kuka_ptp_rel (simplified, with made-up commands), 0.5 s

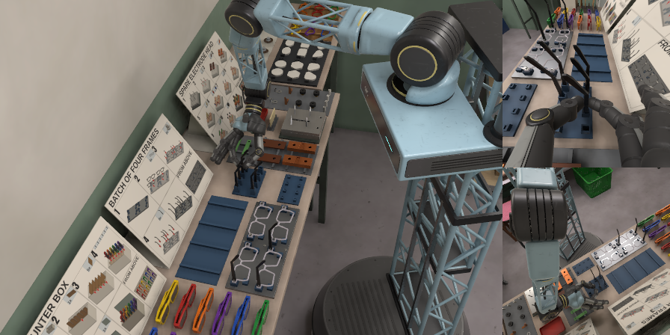R joints 39 89 -22 82 -106 -79 92, 510 -319 74, 32 76 -57, 92 -38 0, 3, tips 0 -15 175, 30 98 175, 0 12 177, -30 98 175. Torso joints 858. Camera 528 1028 1390, -2 -71 -71, -99 10 -7

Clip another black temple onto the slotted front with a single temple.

PTP_REL {A1 -0.93, A2 -4.31, A3 -1.01, A4 4.42, A5 -0.64, A6 -0.95, A7 -0.37}
GRIP(0.0)
SET_index({index_x 0.0, index_y -0.9, index_z 0.4})
SET_ring({ring_x 0.0, ring_y -2.7, ring_z 0.6})
